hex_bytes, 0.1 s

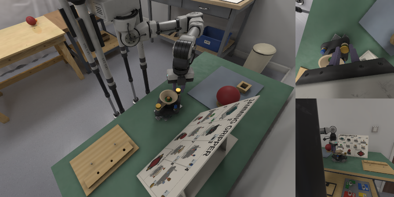R 105 519 470, 0 100 0, 100 0 3, 28. Base. Camera 618, -7 77 63, 100 9 0

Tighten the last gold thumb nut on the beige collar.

800800800800800800A5B800800800
